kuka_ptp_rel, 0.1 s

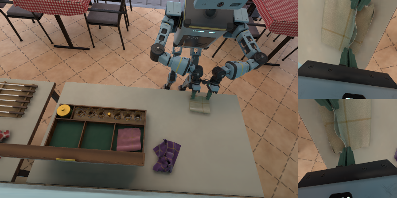R joints 110 21 -92 94 57 -75 -13, 590 -43 33, 43 7 -90, 90 0 43, 2. L joints 109 26 -91 98 56 -76 -14, 585 72 32, 43 -7 -90, -90 0 -43, 2. Torso joints 372. Base. Camera 1213 -401 1022, -50 3 -86, -6 100 6

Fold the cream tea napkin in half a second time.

R: PTP_REL {A1 -0.22, A2 0.11, A3 -0.14, A4 0.44, A5 -0.47, A6 -0.01, A7 0.45}
R: GRIP(0.0)
L: PTP_REL {A1 -0.21, A2 0.15, A3 -0.18, A4 0.59, A5 -0.64, A6 0.01, A7 0.58}
L: GRIP(5.7)
